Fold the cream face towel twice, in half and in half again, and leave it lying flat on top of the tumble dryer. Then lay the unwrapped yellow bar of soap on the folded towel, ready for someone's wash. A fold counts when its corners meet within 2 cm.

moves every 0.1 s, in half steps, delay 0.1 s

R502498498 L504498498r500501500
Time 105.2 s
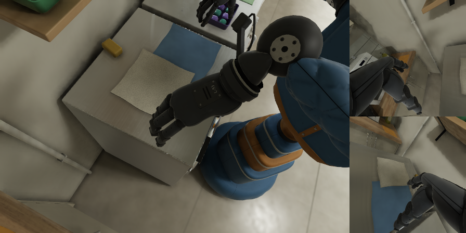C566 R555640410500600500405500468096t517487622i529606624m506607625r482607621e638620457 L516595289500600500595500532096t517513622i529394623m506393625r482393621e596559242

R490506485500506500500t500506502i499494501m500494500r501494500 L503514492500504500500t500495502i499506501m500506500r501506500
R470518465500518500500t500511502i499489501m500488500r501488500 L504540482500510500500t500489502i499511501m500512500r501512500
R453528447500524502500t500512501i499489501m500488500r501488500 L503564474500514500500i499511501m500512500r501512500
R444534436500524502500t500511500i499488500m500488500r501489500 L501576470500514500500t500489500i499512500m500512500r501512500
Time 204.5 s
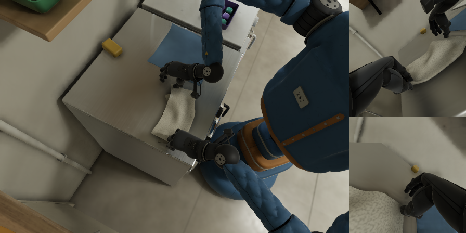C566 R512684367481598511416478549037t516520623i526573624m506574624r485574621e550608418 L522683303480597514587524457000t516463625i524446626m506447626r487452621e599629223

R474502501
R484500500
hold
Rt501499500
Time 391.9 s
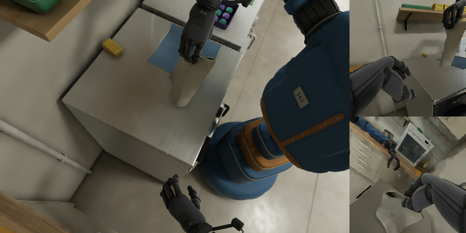C566 R528622349495599491456490411000t517534625i524552625m506550625r487548621e573587444 L524667263503574567584534458042t517482624i526424624m506424624r485424621e617637207

hold
hold
hold
hold
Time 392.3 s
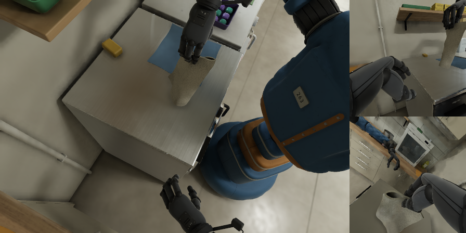C566 R528622349495599491456490411000t517534625i524552625m506550625r487548621e573587444 L524667263503574567584534458042t517482624i526424624m506424624r485424621e617637207

hold
hold
hold
hold
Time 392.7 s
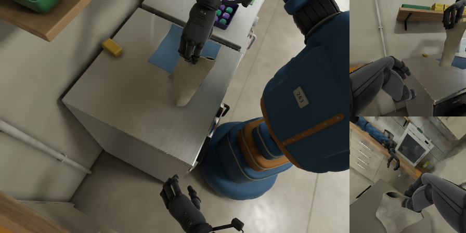C566 R528622349495599491456490411000t517534625i524552625m506550625r487548621e573587444 L524667263503574567584534458042t517482624i526424624m506424624r485424621e617637207

hold
R496510483
R486526464
R481534456
R481536454e468482460
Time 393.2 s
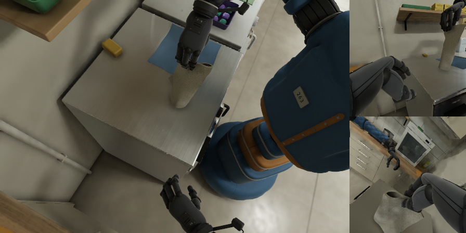C566 R525627343496600491456490411000t517534625i524552625m506550625r487548621e569586440 L524667263503574567584534458042t517482624i526424624m506424624r485424621e617637207

R481536454
R481536452
R479538454
R479538454
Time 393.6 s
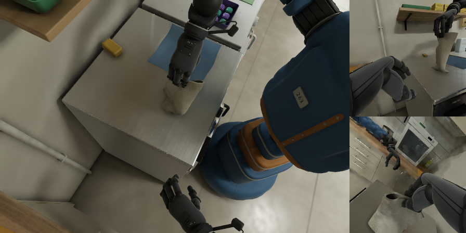C566 R520636333496600491456490411000t517534625i524552625m506550625r487548621e561583430 L524667263503574567584534458042t517482624i526424624m506424624r485424621e617637207

R481538454
R481536454
R481536454
R481536454
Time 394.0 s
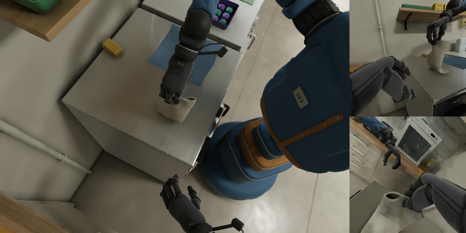C566 R515645322496600491456490411000t517534625i524552625m506550625r487548621e554585420 L524667263503574567584534458042t517482624i526424624m506424624r485424621e617637207

R479538454e472510445
R479536454e474510443
R481536454e476514443
R481536456
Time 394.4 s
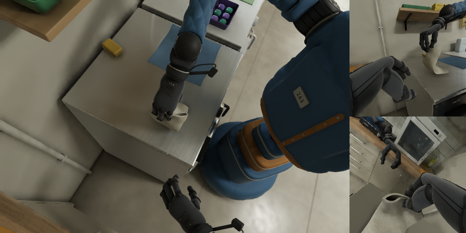C566 R510652313496600491456490411000t517534625i524552625m506550625r487548621e550586411 L524667263503574567584534458042t517482624i526424624m506424624r485424621e617637207

R482532458
R485526466
R492514481
hold
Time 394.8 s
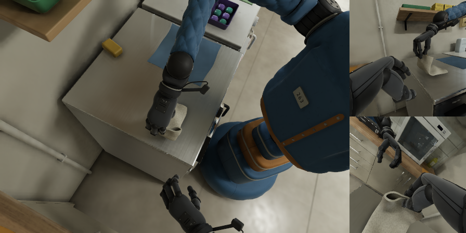C566 R506660305496600491456490411000t517534625i524552625m506550625r487548621e546591400 L524667263503574567584534458042t517482624i526424624m506424624r485424621e617637207

hold
hold
hold
hold
hold
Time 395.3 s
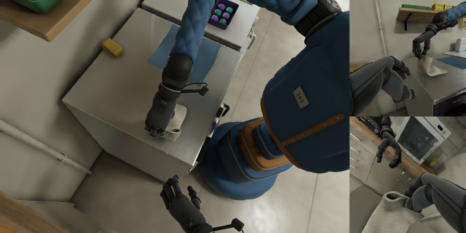C566 R506660305495599491456490411000t517534625i524552625m506550625r487548621e546590400 L524667263503574567584534458042t517482624i526424624m506424624r485424621e617637207

hold
R504498504
hold
hold
R502496500
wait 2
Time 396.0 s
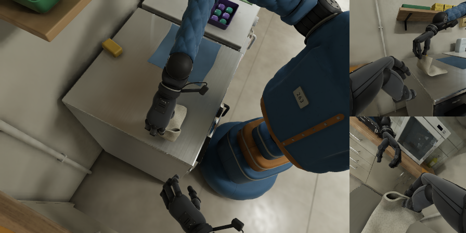C566 R506660305495599491456490411000t517534625i524552625m506550625r487548621e546591400 L524667263503574567584534458042t517482624i526424624m506424624r485424621e617637207

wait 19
R508502519496498504500
R514504540491498505500
R517506552489498505500
R519508552490498503500e514510554
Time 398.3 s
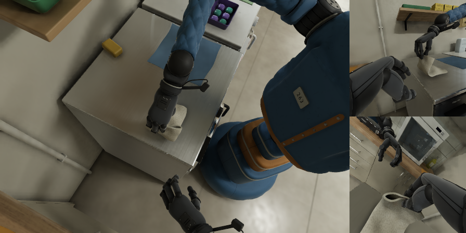C566 R507660310493599487457485411000t517534625i524552625m506550625r487548621e548592409 L524667263503574567584534458042t517482624i526424624m506424624r485424621e617637207

R519514552492498503500
R519516550491498505500
R519518550489498505500
R519522550490498503500
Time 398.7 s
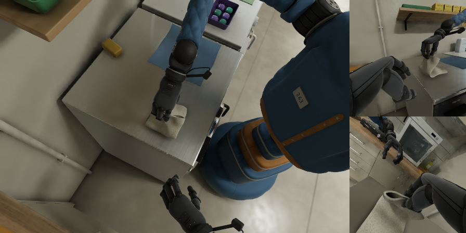C566 R510664321490597479459477412000t517534625i524552625m506550625r487548621e552596422 L524667263503574567584534458042t517482624i526424624m506424624r485424621e617637207

R519522548492498503500
R519524546491498505500
R516522542489498505500
R512518535492500503500
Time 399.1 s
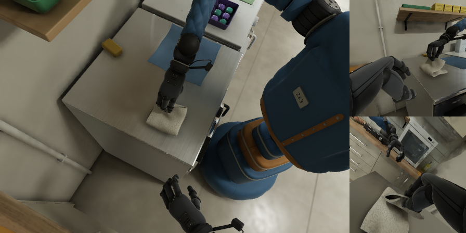C566 R513668330487595473461470413000t517534624i524552625m506550625r487548621e557600430 L524667263503574567584534458042t517482624i526424624m506424624r485424621e617637207

R508510519496500502500e510520515
Re503512506
R504498498
hold
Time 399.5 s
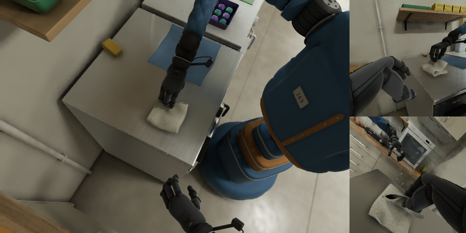C566 R514671335486594469462466414000t517535624i524552625m506550625r487548621e560605435 L524667263503574567584534458042t517482624i526424624m506424624r485424621e617637207

hold
hold
hold
R504498496
hold
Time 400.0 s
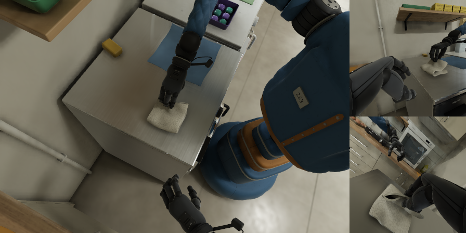C566 R514671335486594469461466414000t517535624i524552625m506550625r487548621e560605435 L524667263503574567584534458042t517482624i526424624m506424624r485424621e617637207

hold
hold
R506508505498500502500
R507518509496500502500
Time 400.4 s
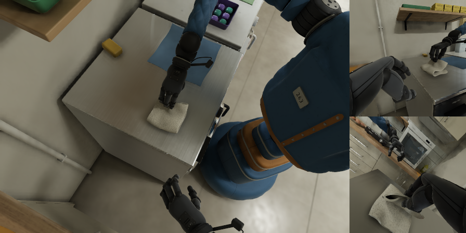C566 R515671335486594469462466414000t517535624i524552625m506550625r487548621e560605435 L524667263503574567584534458042t517482624i526424624m506424624r485424621e617637207

R509524513496500502500
R509524513
R509522511498500502500
R507518509
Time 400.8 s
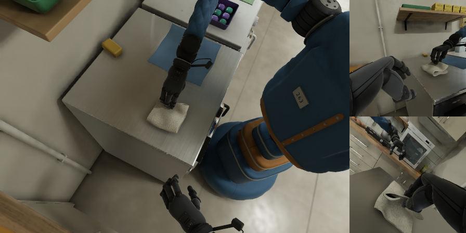C566 R516677338485593467462464415000t517535624i524552625m506550625r487548621e562610438 L524667263503574567584534458042t517482624i526424624m506424624r485424621e617637207

R506510505498500502500
R504502500
hold
hold
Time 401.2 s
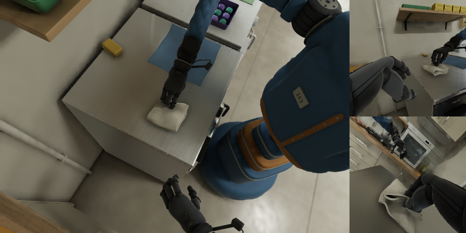C566 R516679339484593466462462415000t517535624i524552625m506550625r487548621e563611438 L524667263503574567584534458042t517482624i526424624m506424624r485424621e617637207

hold
R501476494504500498500
R497452490508500497500
R497434486511500495500e491454489
R499426488511500495500e497472494
